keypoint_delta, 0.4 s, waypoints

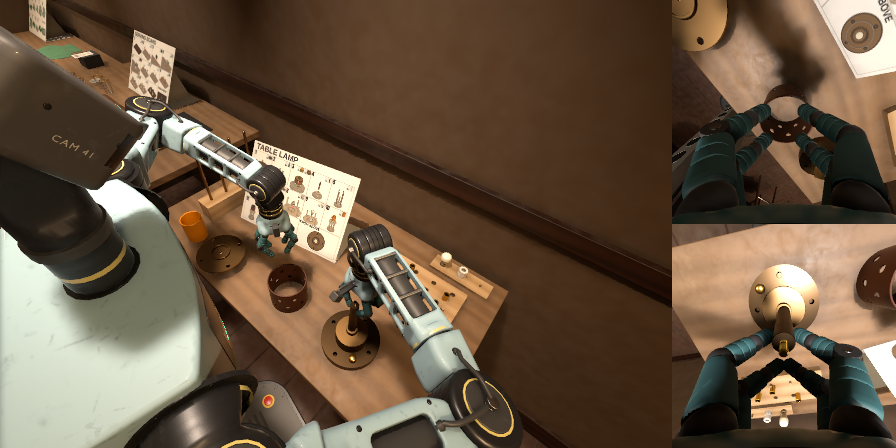R 74 669 374, 0 100 0, -63 0 77, 16, tips 18 -16 131, 19 16 131, -19 6 128, -19 -6 128. L -147 667 545, 0 100 0, 95 0 33, 27, tips 19 22 131, 19 -21 131, -19 -21 131, -19 21 131. Base. Camera 857, 2 72 69, 100 -2 0

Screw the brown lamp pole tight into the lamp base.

R499501502515500499484499503t500495500i500506500m500512502r500489502 L500500500504500502496500499t500500500i500500500m500500500r500500500 B500500500
